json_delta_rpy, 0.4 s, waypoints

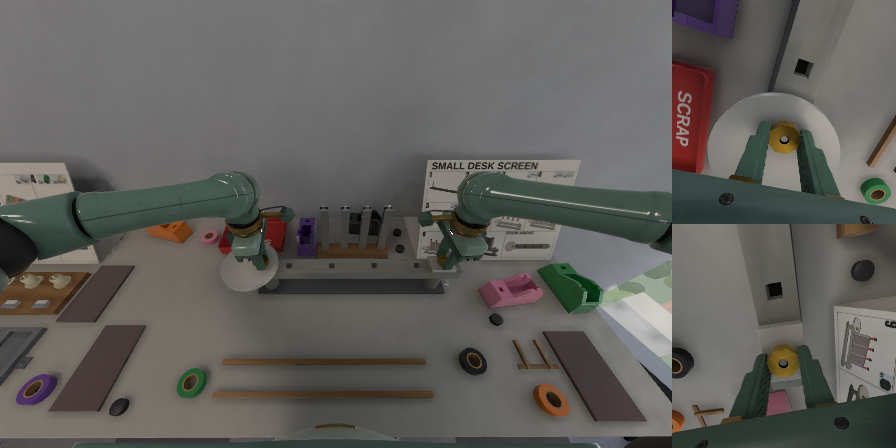R 460 -270 128, 0 -1 -100, 100 8 0, 27. L 458 183 129, 0 0 -100, -100 -8 0, 27. Base. Head 0 47. Camera 145 -1 594, 68 0 -73, 0 -100 0

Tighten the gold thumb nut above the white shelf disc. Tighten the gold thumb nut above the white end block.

{"right": {"position": {"x": -0.3, "y": 3.1, "z": -0.6}, "rotation": {"roll": -0.1, "pitch": 0.0, "yaw": -52.9}, "grip": 0.00}, "left": {"position": {"x": -1.0, "y": -1.5, "z": -0.6}, "rotation": {"roll": -0.3, "pitch": 0.4, "yaw": -53.0}, "grip": 0.00}, "base": {"forward": 0.0, "left": -0.1, "turn_left": 0.0}}
